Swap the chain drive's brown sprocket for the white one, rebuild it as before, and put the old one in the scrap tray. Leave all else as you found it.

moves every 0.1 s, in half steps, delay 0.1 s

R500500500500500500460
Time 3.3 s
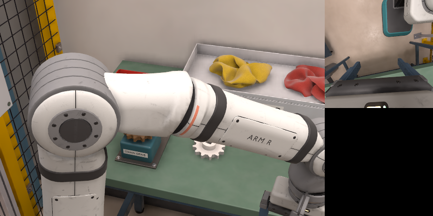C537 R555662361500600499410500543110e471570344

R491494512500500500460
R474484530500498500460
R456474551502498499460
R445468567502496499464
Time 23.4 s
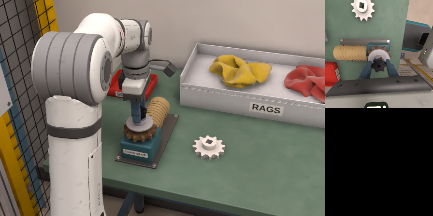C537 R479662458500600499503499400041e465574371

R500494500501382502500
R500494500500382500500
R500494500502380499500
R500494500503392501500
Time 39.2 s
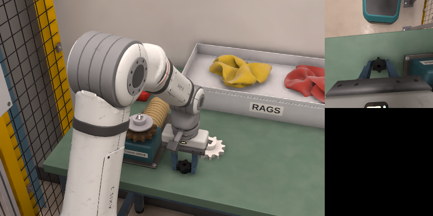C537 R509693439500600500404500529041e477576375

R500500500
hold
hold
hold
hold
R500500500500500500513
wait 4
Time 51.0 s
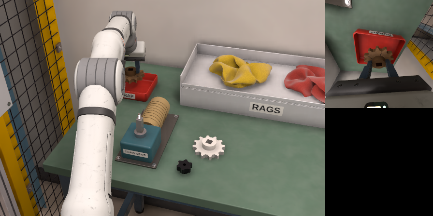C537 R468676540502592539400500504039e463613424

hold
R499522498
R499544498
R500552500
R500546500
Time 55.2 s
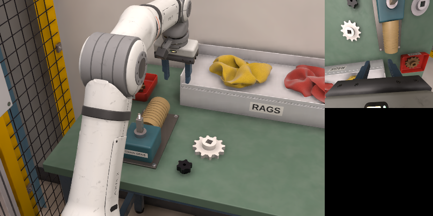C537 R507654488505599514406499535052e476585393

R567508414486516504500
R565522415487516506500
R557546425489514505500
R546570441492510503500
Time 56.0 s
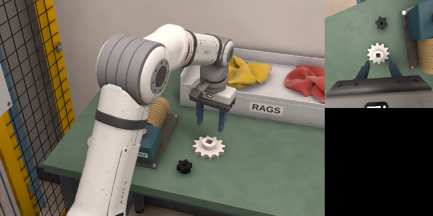C537 R528677461500600500414500550052e485583385

R500532500
hold
R499500498
hold
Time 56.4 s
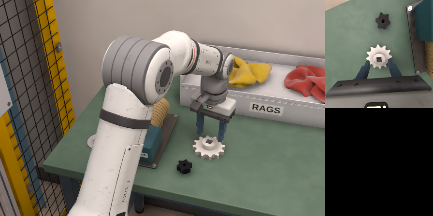C537 R528683461500600500414500551052e486584388

R500500500
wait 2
R500502500
R499516498
R499532498
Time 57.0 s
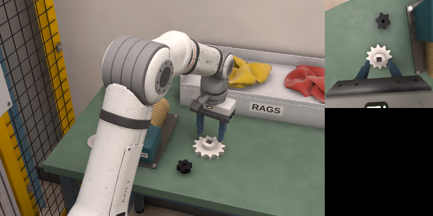C537 R528683461500600500414500551052e486584388

R497536499
R497528499
R499514498
hold
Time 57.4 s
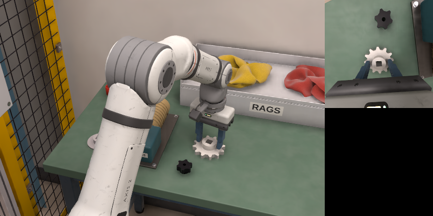C537 R527690460500600500414500551052e487586390

R500500500
R500500500499502498476
hold
R500500500500500500500
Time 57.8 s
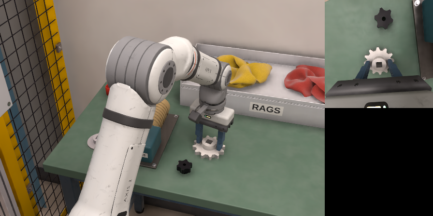C537 R527690460500600500414501551043e487586390

hold
hold
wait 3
R500470500
R497440499
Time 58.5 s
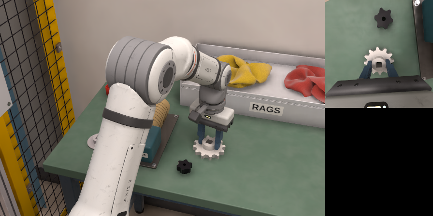C537 R527690460500600500414500551039e487586390

R487412498500498500500
R476400499500496500500
R457402499500494500500
R439412496500492500500
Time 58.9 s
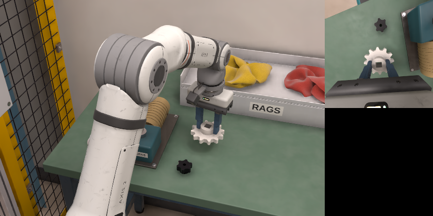C537 R525673460501600500413500550039e483581384

R419428494500488500500
R406444493498486501500
R397460493499484503500
R394472496499484503500
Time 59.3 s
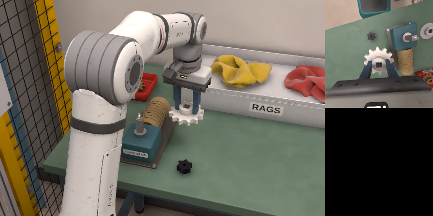C537 R508657459501600500409501542039e474576376

R395482494500484500500
R402490495500486500500
R427504496501490502500
R456516497499494503500
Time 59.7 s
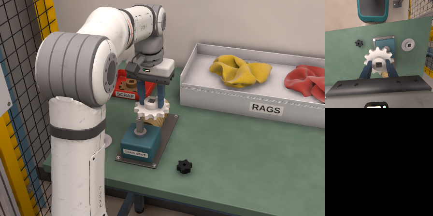C537 R486653458501600500405501532039e466573370

R480512498
R493504500
hold
hold
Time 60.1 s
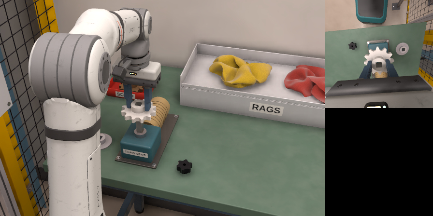C537 R479655458500600500404500529039e465573369

hold
R502504499
R502508499
R500510500
R500510500
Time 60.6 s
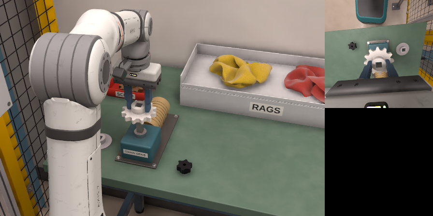C537 R480656458500600500404500529039e465573369

R500510500
R500510500
R500510500
R500510500
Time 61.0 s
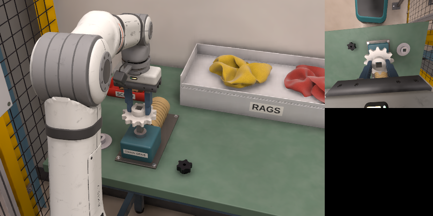C537 R480659458500600500404500529039e465573370

R500510500
R500510500
R500510500
R500510500
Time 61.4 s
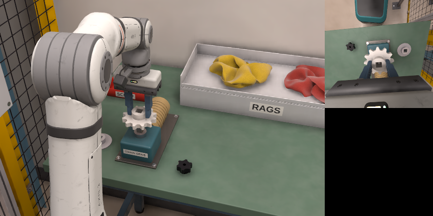C537 R480661458500600500404500529039e465574371

R500510500
R500510500
R500510500
R500510500
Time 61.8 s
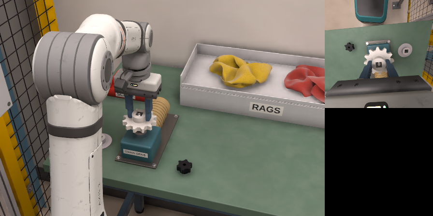C537 R480664458500600500404500529039e465574372

R500510500
R500510500
R500510500
R500508500
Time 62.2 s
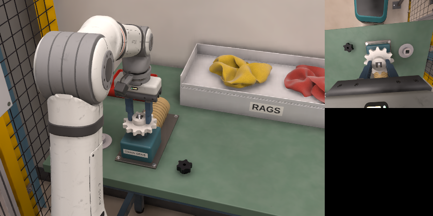C537 R480666458500600500404500529039e465574372

R500510500
R500510500
R500510500
R500510500
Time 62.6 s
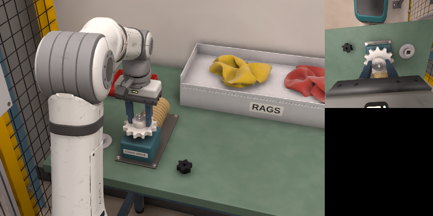C537 R480669458500600500404500529039e465574373

R500512500
R500510500
R500510500
R500510500
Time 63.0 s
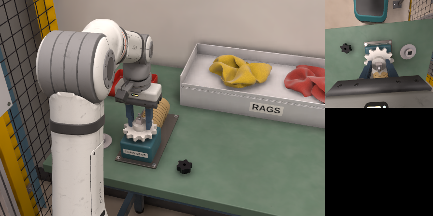C537 R480671458500600500404500529039e465575374

R500514500
R500518500
R500500500500500500500
hold
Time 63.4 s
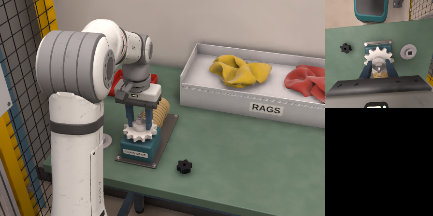C537 R480671458500600500404500529039e465575374

hold
hold
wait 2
R500500500500500500513
hold
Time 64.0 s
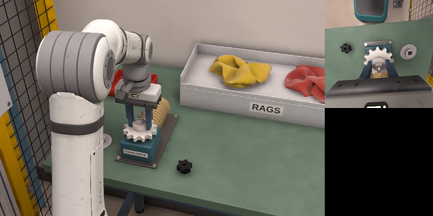C537 R480671458500600500404500529039e465575374

hold
hold
hold
hold
R500490500
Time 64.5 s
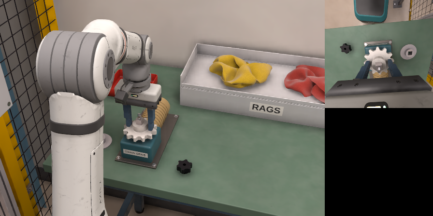C537 R480671458500600500404500529052e465575374

R500466500
R496442500
R482430504
R459438514500498500496
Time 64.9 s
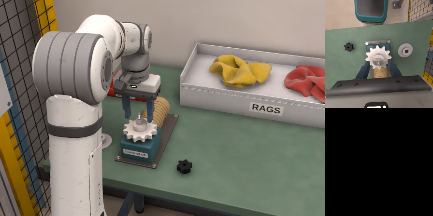C537 R479662458500600500404500529052e465574372

R430472524
R411508532
R408532534
R417548530
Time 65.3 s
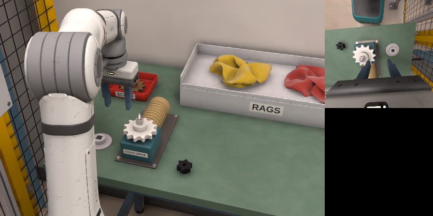C537 R463658464501600500404501528048e461574373

R432568523
R451584519
R470590512501502502500
R484580505
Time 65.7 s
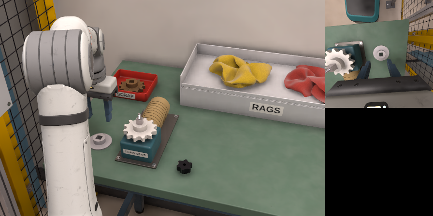C537 R450674469501600500404501528048e457578383

R493560500
R497538499
hold
hold
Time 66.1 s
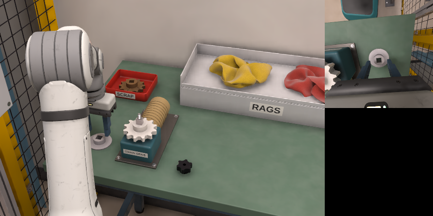C537 R448686469500600500404500529048e455581388

hold
R500500500
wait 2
R500516500500498500500
R500532500
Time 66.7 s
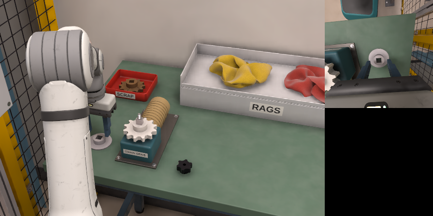C537 R448686469500600500404500529048e455581389

R500534500500498500500
R500526500500498500500
R502514499
hold
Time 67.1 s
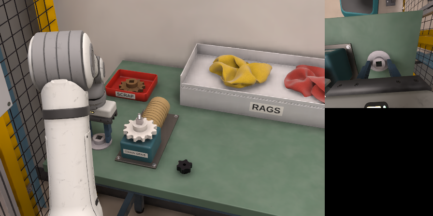C537 R448692469500600500404500527048e455583392

hold
R500500500500500500476
hold
hold
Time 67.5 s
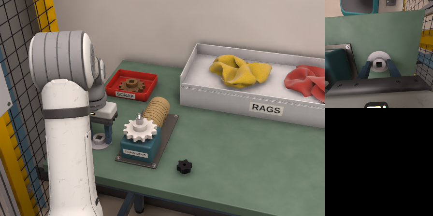C537 R448693469500600500404500527048e455583392

hold
hold
hold
hold
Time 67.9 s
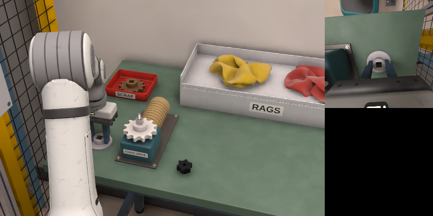C537 R448693469500600500404500527035e455583392

hold
R500474500
R500448500
R502426499
R507414496
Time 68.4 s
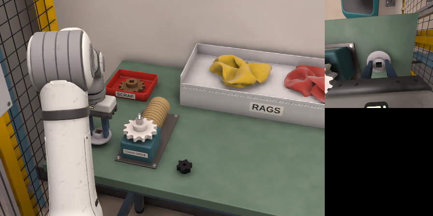C537 R449685469500600500404500527035e455581389

R517406494
R527406490
R543416485
R557430478
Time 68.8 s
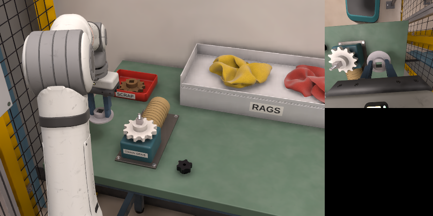C537 R455663467500600500404500527035e458576379

R573448473
R583466470500502500500
R584482469
R576494471
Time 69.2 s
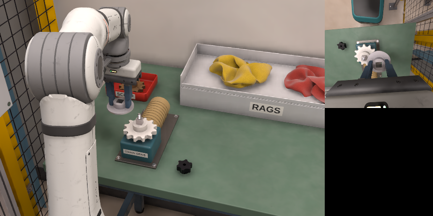C537 R472655461499600500404499528035e463574371

R554508481
R530518491
R512514497
hold
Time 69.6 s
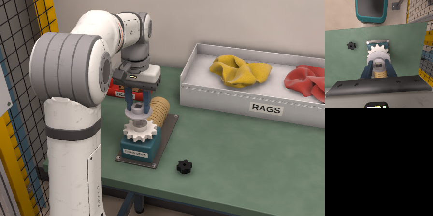C537 R480658458500600500404500528035e465573370

hold
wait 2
R499500498
R499504498
R500508500500502500500
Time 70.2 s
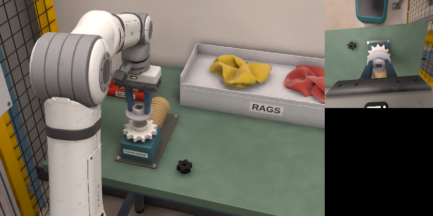C537 R480658458500600500404500528035e465573370

R500510500
R500510500
R500510500
R500510500
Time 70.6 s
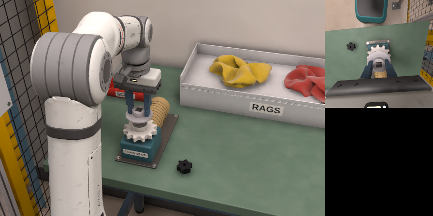C537 R480660458500600500404500529035e465573370

R500510500
R500510500
R500512500
R500510500
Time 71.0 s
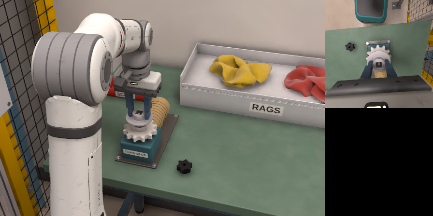C537 R480662458500600500404500529035e465574371

R500510500
R500510500
R500510500
R500510500
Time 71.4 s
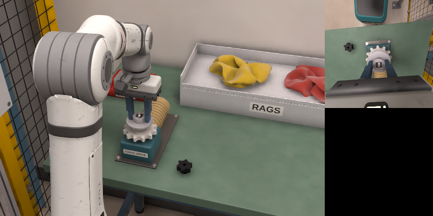C537 R480665458500600500404500529035e465574372

R500510500
R500510500
R500512500
R500516500
